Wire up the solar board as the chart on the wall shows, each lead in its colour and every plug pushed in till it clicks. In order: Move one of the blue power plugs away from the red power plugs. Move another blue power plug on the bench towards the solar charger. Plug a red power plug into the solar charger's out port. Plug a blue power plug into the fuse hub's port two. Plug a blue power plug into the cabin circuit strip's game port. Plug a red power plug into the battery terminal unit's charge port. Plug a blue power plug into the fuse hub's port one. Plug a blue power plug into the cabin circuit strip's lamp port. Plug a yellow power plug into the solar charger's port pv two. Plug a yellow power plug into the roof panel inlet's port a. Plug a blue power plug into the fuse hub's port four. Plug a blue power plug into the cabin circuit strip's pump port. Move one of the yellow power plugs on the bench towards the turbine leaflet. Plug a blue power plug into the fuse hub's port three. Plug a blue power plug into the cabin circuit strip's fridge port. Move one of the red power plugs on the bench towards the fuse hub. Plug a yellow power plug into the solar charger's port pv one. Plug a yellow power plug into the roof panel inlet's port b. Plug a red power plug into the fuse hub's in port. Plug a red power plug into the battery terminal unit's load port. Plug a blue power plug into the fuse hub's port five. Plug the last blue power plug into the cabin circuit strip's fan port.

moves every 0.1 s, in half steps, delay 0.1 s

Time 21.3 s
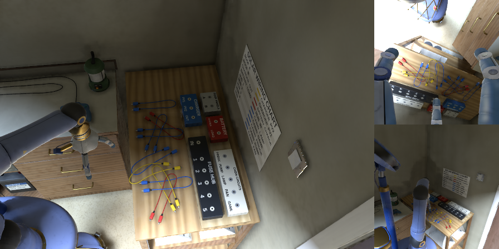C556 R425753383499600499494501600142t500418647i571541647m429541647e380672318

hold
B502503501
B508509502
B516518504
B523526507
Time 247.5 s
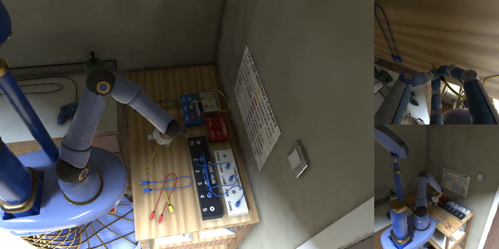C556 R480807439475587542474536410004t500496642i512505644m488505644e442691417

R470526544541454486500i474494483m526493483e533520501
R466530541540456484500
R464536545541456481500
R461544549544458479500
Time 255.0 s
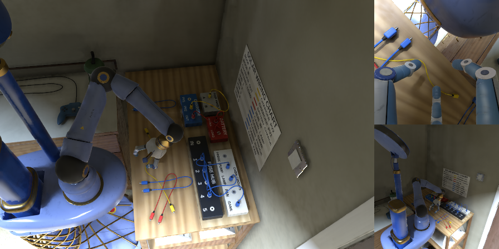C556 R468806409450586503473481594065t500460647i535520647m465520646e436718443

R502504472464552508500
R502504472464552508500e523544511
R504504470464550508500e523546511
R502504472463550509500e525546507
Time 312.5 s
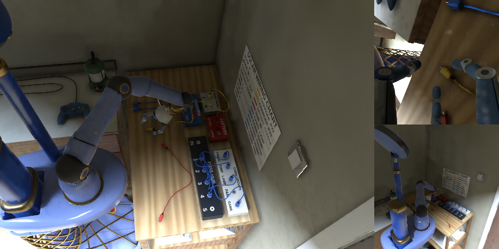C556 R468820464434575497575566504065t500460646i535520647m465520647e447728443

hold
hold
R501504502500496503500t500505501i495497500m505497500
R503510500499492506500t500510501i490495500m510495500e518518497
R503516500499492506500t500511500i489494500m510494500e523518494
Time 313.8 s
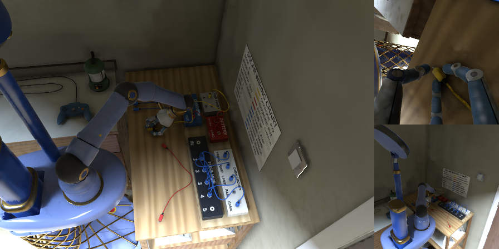C556 R469827464431572491571570509024t500480645i517510645m483510645e452735442

Rt500506498i492496497m507496497
Rt500513494i484491491m516491492
Rt500499502i502501502m498501502
R500502500t500497504i505505503m495505503
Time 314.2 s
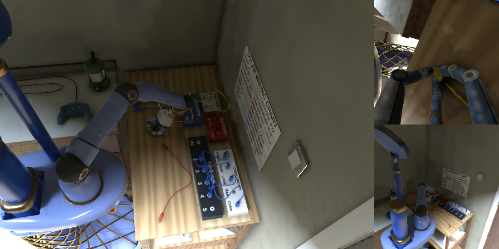C556 R469828464431572491571569509011t500487643i512505644m487506643e452735442

R500506500t500497504m495506503
Rt500503501
Rt500505500
Rt500504498i495498498m505498498
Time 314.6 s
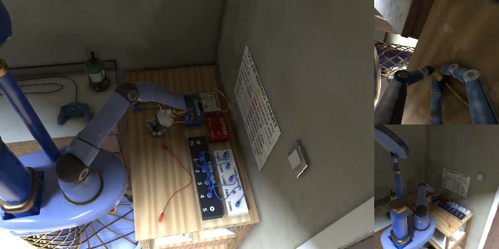C556 R469828464431572491571569509017t500486647i516508646m483509646e452736442

Rt500510494i486492493m514493493
R500494500t500516490i478488487m522488487
R500482500t500515491i478488486m522488487
R501470502t500511494i478491486m522491487
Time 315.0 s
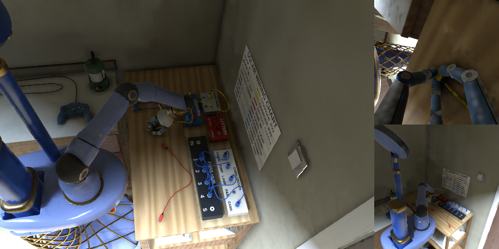C556 R469827464431572491571569509003t500497641i512504644m488504644e452735442

R501462502t500506497i478493486m522493487
R503458500i477493486
R503460500m523494486
R501476502500500500500i476494486
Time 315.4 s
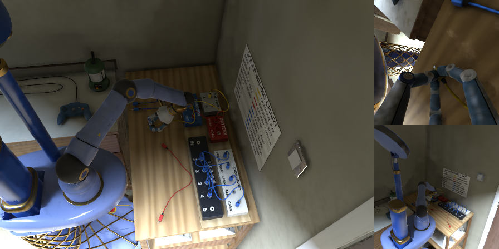C556 R469819464431572491571569509002t500497641i512503644m488503644e451729441

Rt500505497i476494485
hold
Rm524494486
R503496500i475494484m524494485
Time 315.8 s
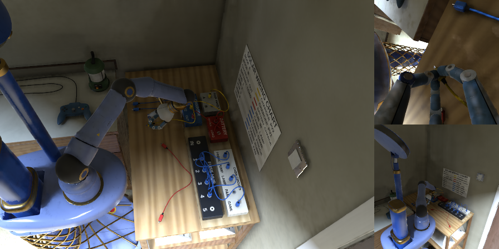C556 R470817465431572491572569509002t500498641i512503644m488504644e451728441

R512482504500500497500t500504498
R527468508503500493500m525494485
R545456512505498487500t500503498i474494483
R563448519508496477500m525494484
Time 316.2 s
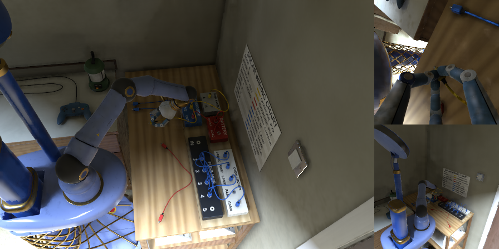C556 R474813466434575492574566510002t500497641i512504644m488504644e451727440

R579446525513496466500t500503499
R591450529516494457500t500502499m526495484
R598454531519492450500i473495482
R601460532518492446500t500502499i474495483
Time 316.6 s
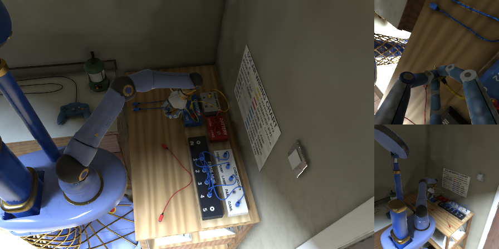C556 R496801473461592499590538521002t500497641i512503644m488504644e451720436

R602468533517492441500i473495483m525495484
R605472534516490440500t500501500e485468489
R605478534516490440500i473496483m526495484e493468483
R608482534516490440500m526496484e495476486
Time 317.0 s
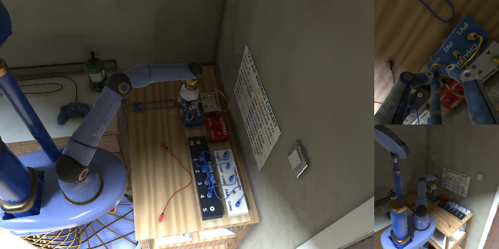C556 R519795480502600510595495530002t500497642i511504644m488504644e450714434

R608490534513490442500t500500501e502496496
R604502536511492446500i474497484e508514504
R588530531509494454500t500499500e510528510
R567556521508494463500t500498501m525497485e510536515
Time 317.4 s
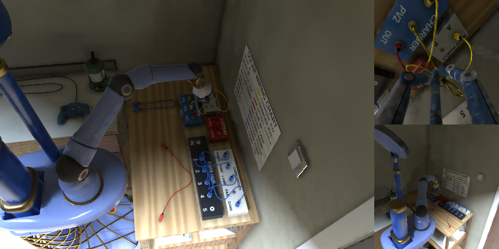C556 R542796488538591518585458533003t500497642i511504644m488504644e452718434

R541568513504496475500t500498501i475498485e508538514
R520566508502498486500
R508556504i474497484
R501544504
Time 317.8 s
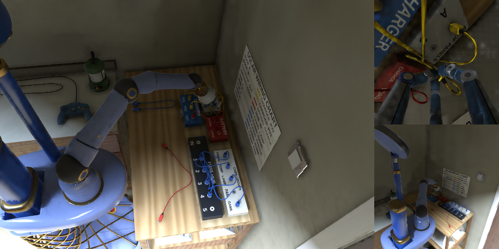C556 R548808490547586520579449534004t500495643i511504644m488504644e454724437

R493526510502500499500i474498484
R485508520
R481500525m526498484
R481500525
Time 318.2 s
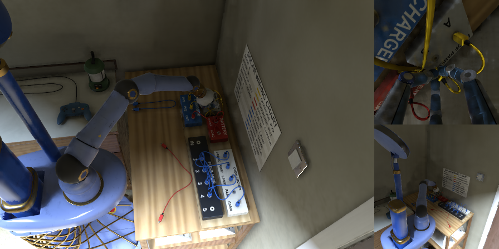C556 R547813493548585521578448534004t500495643i511504644m488504644e454728438

R489502515t500511493i479491487m521491487
R496500505
Ri479491487
hold
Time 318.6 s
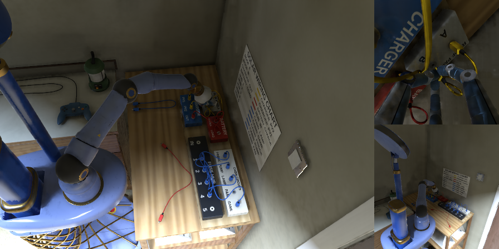C556 R545813496548585521578448534002t500497642i512503644m488503644e452729440

Rm521492488
hold
R497500500501500502500
R497504500t500509495m520492488
R499506498
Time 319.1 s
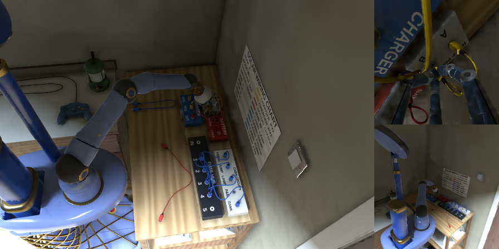C556 R544813496548585521579448533002t500497642i512503644m488503644e452729440

R500508500t500508495i480492488
R500508500
R500510500i480493489m519493489
R500510500t500507496i481493489
